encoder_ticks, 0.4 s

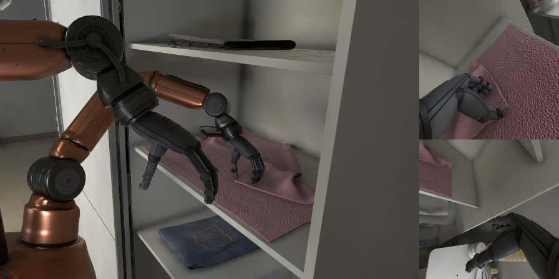R joints -25 3 2 95 -37 60 33, 447 -118 1163, 0 0 -100, 100 0 0, 81, tips 13 -10 103, 18 89 104, 3 90 105, -11 90 102. L joints 63 25 62 94 -25 41 -28, 517 308 1000, 3 -2 -100, -90 43 -3, 44, tips 12 -11 104, 18 -67 105, 3 -67 105, -11 -68 102. Torso joints 11. Camera 568 -532 1373, -17 94 -30, 98 19 3
1764,2077,2076,3131,1625,2726,2428,81,13,-10,103,18,89,104,3,90,105,-11,90,102,2766,2329,2752,3116,1760,2514,1733,44,12,-11,104,18,-67,105,3,-67,105,-11,-68,102,11

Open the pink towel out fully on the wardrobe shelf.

1764,2078,2076,3131,1625,2726,2428,81,13,-10,103,18,89,104,3,90,105,-11,90,102,2765,2333,2748,3119,1756,2508,1733,44,12,-11,104,18,-67,105,3,-68,105,-11,-68,102,11
